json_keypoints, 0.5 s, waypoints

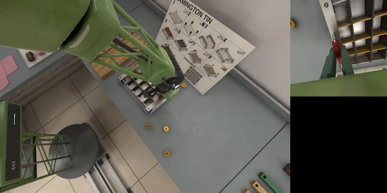R 883 40 932, 0 0 -100, -38 92 0, 14. Base. Camera 781 -144 1556, 3 32 -95, 95 -30 -7
{"arm": {"points": [882.7, 39.5, 1052.5, 889.0, 24.1, 932.5, 876.1, 55.2, 932.5]}, "base": [0.0, 0.0, 0.000]}

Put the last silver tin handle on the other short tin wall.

{"arm": {"points": [881.6, 39.2, 1047.1, 886.7, 26.5, 927.1, 876.2, 52.2, 927.1]}}
